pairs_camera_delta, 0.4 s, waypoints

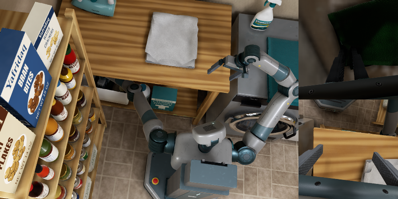R 387 -134 1613, -36 31 88, -93 -24 -29, 128. L -354 -96 2350, -9 45 89, 35 -82 45, 18. Camera 2403, 5 -36 -93

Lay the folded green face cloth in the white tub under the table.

R: position x=+0 y=+0 z=+0 rotation rx=+0.0 ry=-0.1 rz=+0.0 | L: position x=-2 y=-1 z=-27 rotation rx=-3.0 ry=-1.0 rz=+0.2 grip=-1
